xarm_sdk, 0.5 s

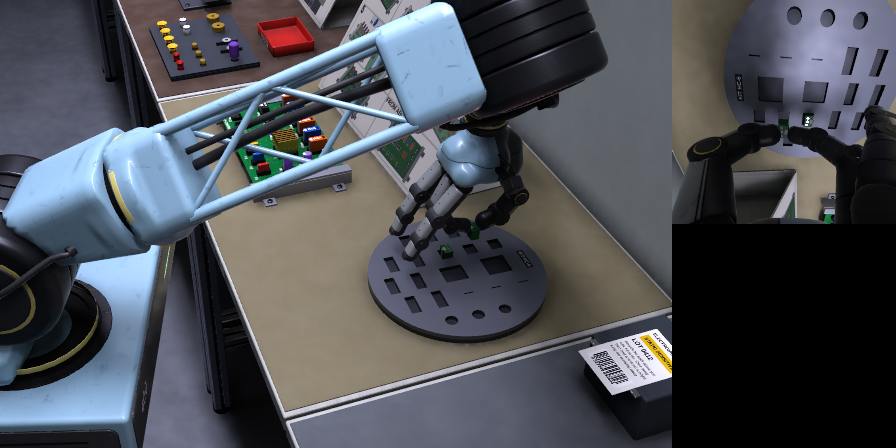R 581 396 58, 0 0 -100, -97 -26 0, 7, tips 0 -16 158, 30 109 169, 0 14 160, -30 107 170. Camera 346 -684 919, 2 79 -62, 100 -3 0
arm.set_servo_cartesian([580.9, 395.9, 58.0, 179.7, 0.0, -74.8])
arm.set_gripper_position(40)
arm.move_thumb(0.0, -16.2, 157.8)
arm.move_index(30.3, 109.3, 169.0)
arm.move_middle(0.0, 14.3, 159.8)
arm.move_ring(-30.3, 106.7, 169.9)

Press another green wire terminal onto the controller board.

arm.set_servo_cartesian([580.3, 396.5, 60.2, 179.7, -0.1, -74.7])
arm.set_gripper_position(0)
arm.move_thumb(0.0, -10.3, 154.7)
arm.move_index(30.3, 96.5, 175.1)
arm.move_middle(0.0, 4.8, 155.1)
arm.move_ring(-30.3, 96.0, 175.6)
